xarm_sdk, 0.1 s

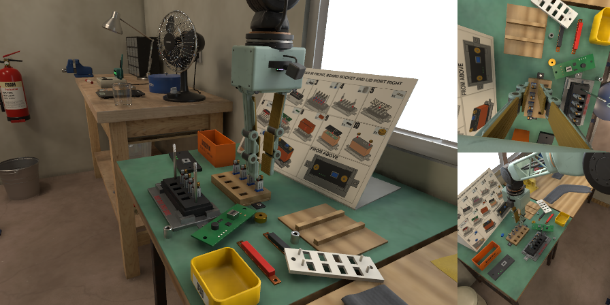R 974 -240 82, -1 0 -100, -100 0 1, 25. Camera 620 -736 325, 46 82 -34, 88 -48 2
arm.set_servo_cartesian([973.6, -239.7, 81.9, 179.5, 0.1, -90.1])
arm.set_gripper_position(123)

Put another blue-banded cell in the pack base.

arm.set_servo_cartesian([973.6, -239.6, 74.9, 180.0, 0.0, -90.1])
